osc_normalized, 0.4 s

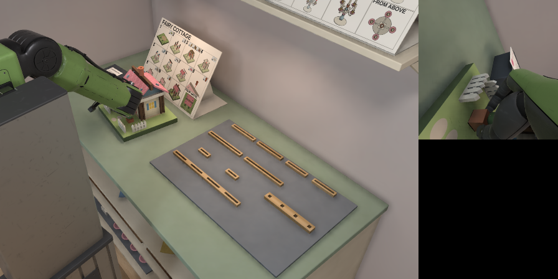R 401 -608 869, -14 -53 -84, 96 -28 2, 11, tips 15 28 125, 15 62 125, 6 45 63, -10 44 55. Base. Camera -795 213 1859, 50 -58 -64, -76 -66 1

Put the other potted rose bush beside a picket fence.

[0.000, 0.000, -0.022, 0.005, 0.002, 0.001, 1.00, 0.000, 0.000, 0.000, 0.000, 0.000, 0.000, 0.000, 0.000, 0.000, 0.000, 0.000, 0.000, 0.000, 0.000, 0.000]
